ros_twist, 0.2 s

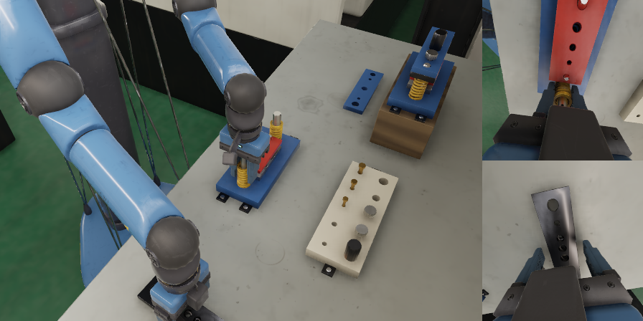R 567 -229 27, 0 0 -100, 17 -98 0, 78. L 428 61 60, 0 0 -100, 97 26 0, 31. Base. Camera 878 -406 789, -48 49 -73, 71 71 0

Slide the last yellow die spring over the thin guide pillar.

right_twist: {linear: {x: 0.000, y: -0.002, z: -0.047}, angular: {x: 0.00, y: 0.00, z: 0.00}}
right_gripper: {position: 0.078}
left_twist: {linear: {x: 0.000, y: 0.000, z: 0.000}, angular: {x: 0.00, y: 0.00, z: 0.00}}
left_gripper: {position: 0.022}
cmd_vel: {linear: {x: 0.000, y: 0.000}, angular: {z: 0.00}}
